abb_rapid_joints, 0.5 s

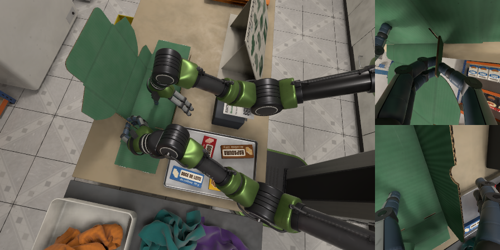R joints -10 48 69 -6 -98 -162, 687 -106 43, -35 6 -94, -92 15 35, 126, tips 0 -78 144, 12 74 147, -12 73 146. L joints -15 36 81 -21 -66 -83, 807 10 71, 61 -54 -58, 53 82 -20, 0, tips 0 9 145, 12 -6 145, -12 -5 146. Torso joints 434. Base. Camera 590 201 727, 3 -34 -94, -97 -24 5
T_ROB_R: MoveAbsJ [-10.2,48.5,68.5,-6.2,-98.5,-162.2], vmax, fine, tool0;
T_ROB_R: g_MoveTo 126.1;
T_ROB_R: Set_thumb [0.0,-77.8,144.2];
T_ROB_R: Set_index [11.5,74.0,146.6];
T_ROB_R: Set_middle [-11.5,73.5,146.3];
T_ROB_L: MoveAbsJ [-15.2,35.6,81.4,-21.1,-65.6,-82.8], vmax, fine, tool0;
T_ROB_L: g_MoveTo 0.0;
T_ROB_L: Set_thumb [0.0,8.5,144.9];
T_ROB_L: Set_index [11.5,-5.9,145.4];
T_ROB_L: Set_middle [-11.5,-5.0,146.4];
Set_torso [434.4];
Set_base [0.0,0.0,0.0];

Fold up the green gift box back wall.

T_ROB_R: MoveAbsJ [-9.6,50.0,62.5,-5.0,-98.5,-162.0], vmax, fine, tool0;
T_ROB_R: Set_thumb [0.0,-77.7,145.1];
T_ROB_R: Set_index [11.5,73.9,146.7];
T_ROB_R: Set_middle [-11.5,73.8,146.1];
T_ROB_L: MoveAbsJ [-11.7,37.6,75.6,-12.3,-61.6,-74.2], vmax, fine, tool0;
T_ROB_L: Set_thumb [0.0,-16.9,129.5];
T_ROB_L: Set_index [11.5,15.6,133.7];
T_ROB_L: Set_middle [-11.5,10.9,138.0];
Set_base [0.0,0.1,0.0];
